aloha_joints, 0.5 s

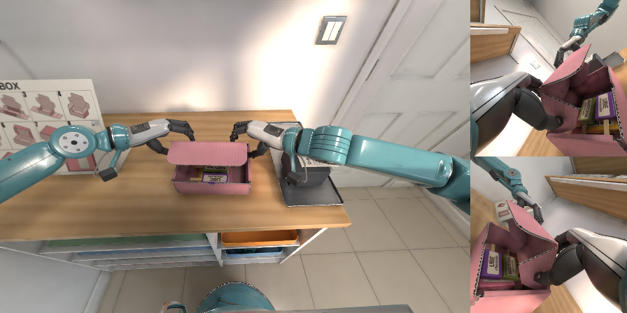R joints 75 51 -75 126 35 -30 42, 496 -38 133, 35 46 -82, 50 65 58, 47, tips 16 16 125, 21 78 125, 4 78 126. L joints 59 62 -53 116 102 -29 -29, 508 134 133, 28 -50 -82, -40 71 -58, 48, tips 16 -15 124, 21 -78 125, 4 -78 125. Torso joints 259. Base. Camera 166 -3 452, 67 -3 -74, -4 -100 0
[1.024, 1.081, -0.920, 2.020, 1.778, -0.504, -0.514, 0.50, 0.016, -0.015, 0.124, 0.021, -0.078, 0.125, 0.004, -0.078, 0.125, 1.306, 0.895, -1.312, 2.193, 0.611, -0.518, 0.734, 0.49, 0.016, 0.016, 0.125, 0.021, 0.078, 0.125, 0.004, 0.078, 0.126, 0.259, 0.000, 0.000, 0.000]

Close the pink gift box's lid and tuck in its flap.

[1.152, 1.031, -1.015, 1.992, 1.562, -0.624, -0.255, 0.47, 0.017, -0.017, 0.125, 0.022, -0.077, 0.126, 0.004, -0.078, 0.125, 1.367, 0.933, -1.308, 2.227, 0.689, -0.533, 0.721, 0.73, 0.016, 0.002, 0.124, 0.021, 0.092, 0.125, 0.004, 0.090, 0.125, 0.259, 0.000, 0.000, 0.000]
